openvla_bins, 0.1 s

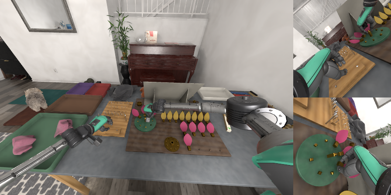R 24 139 738, 16 64 75, -75 -41 52, 4, tips 15 33 124, 15 60 126, 7 45 63, -10 43 56, -22 42 51. L -235 179 614, 13 50 86, -32 84 -44, 15, tips 15 -31 125, 21 -62 126, 4 -62 126, -12 -62 122, -28 -65 109. Base. Camera 594, 2 -80 -60

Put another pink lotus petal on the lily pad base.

128 128 128 128 128 128 20 128 127 128 128 129 128 128 128 128 128 128 128 128 128 128 128 128 128 128 128 128 41 128 128 128 128 128 128 128 128 128 128 128 128 128 128 128 128 128 128
